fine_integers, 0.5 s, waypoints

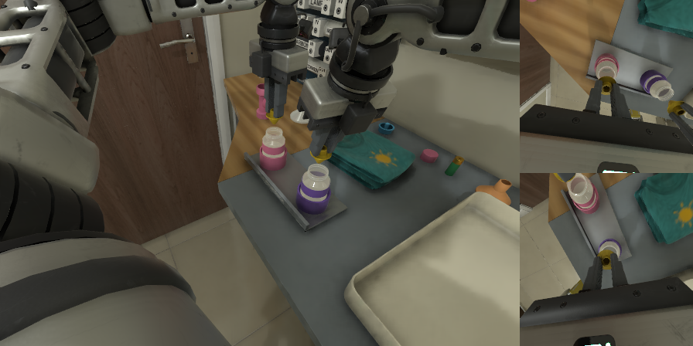R 412 194 155, 13 22 -97, 87 -50 0, 16. L 460 338 152, 0 0 -100, -21 -98 0, 17. Base. Head 42 43. Camera 101 56 395, 54 49 -68, 67 -74 0
41163,19417,15522,-25917,-14942,-3407,1620,46036,33821,15246,31218,-3286,-66,1660,0,0,0,7338,7510

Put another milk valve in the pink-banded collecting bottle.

41491,19405,12890,-25913,-14941,-3410,0,46111,33721,12699,31284,-3282,10,0,-17,-1,-1,7320,7506
